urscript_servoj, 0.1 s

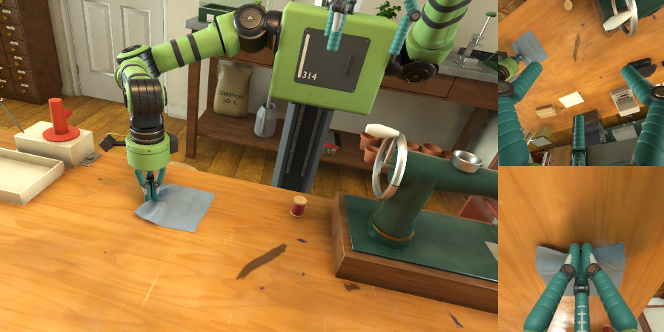R joints 37 62 -39 107 70 -97 -85, 430 -333 12, 0 2 -100, -88 -48 -1, 4. L joints 140 -5 -124 49 -30 101 -136, 476 -14 392, 0 0 -100, 0 100 0, 102. Torso joints 628. Camera 954 -86 472, -84 -7 -53, -17 98 13
servoj([0.6544, 1.0741, -0.6878, 1.8699, 1.2263, -1.6960, -1.4770]) # right
rq_move(245) # right
servoj([2.4489, -0.0936, -2.1726, 0.8530, -0.5165, 1.7582, -2.3772]) # left
rq_move(0) # left
set_torso([0.628])

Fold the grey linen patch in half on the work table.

servoj([0.7064, 1.0343, -0.7213, 1.9110, 1.1759, -1.7803, -1.4099]) # right
rq_move(248) # right
servoj([2.4485, -0.0930, -2.1728, 0.8528, -0.5168, 1.7582, -2.3780]) # left
